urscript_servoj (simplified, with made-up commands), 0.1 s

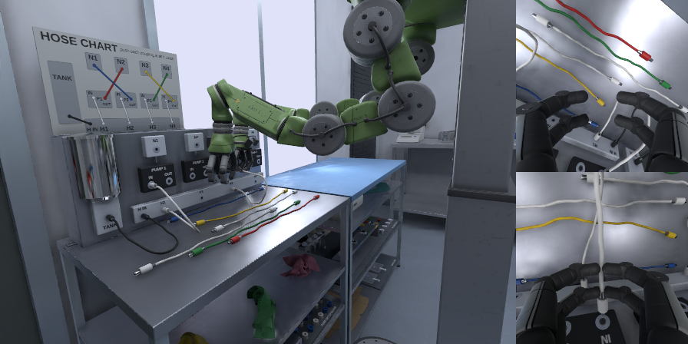R joints -26 38 33 34 145 124 74, 609 96 982, 2 17 -99, 0 99 17, 1, tips 19 -9 131, 18 8 131, -18 9 131, -18 -9 131. L joints 14 -22 83 58 62 -148 -15, 484 294 997, 11 0 -99, -48 88 -5, 36, tips 18 26 131, 18 -26 131, -18 -26 131, -18 26 131. Torso joints 752. Base. Camera -96 816 1163, 63 -75 -18, -77 -64 -5
right: servoj([-0.4478, 0.6679, 0.5742, 0.5942, 2.5317, 2.1677, 1.2953])
right: rq_move(253)
right: set_thumb([0.019, -0.009, 0.131])
right: set_index([0.018, 0.008, 0.131])
right: set_middle([-0.018, 0.009, 0.131])
right: set_ring([-0.018, -0.009, 0.131])
left: servoj([0.2486, -0.3867, 1.4527, 1.0087, 1.0793, -2.5854, -0.2551])
left: rq_move(183)
left: set_thumb([0.018, 0.026, 0.131])
left: set_index([0.018, -0.026, 0.131])
left: set_middle([-0.018, -0.026, 0.131])
left: set_ring([-0.018, 0.026, 0.131])
set_torso([0.752])
set_base([0.000, 0.000, 0.0000])

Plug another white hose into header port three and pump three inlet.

right: servoj([-0.4462, 0.6667, 0.5697, 0.5992, 2.5382, 2.1563, 1.3011])
right: rq_move(254)
right: set_thumb([0.019, -0.003, 0.127])
right: set_index([0.018, -0.002, 0.125])
right: set_middle([-0.018, -0.001, 0.126])
right: set_ring([-0.018, 0.001, 0.126])
left: servoj([0.2498, -0.3868, 1.4533, 1.0076, 1.0802, -2.5867, -0.2556])
left: set_middle([-0.018, -0.026, 0.130])
left: set_ring([-0.018, 0.027, 0.131])
set_base([0.000, 0.000, 0.0001])
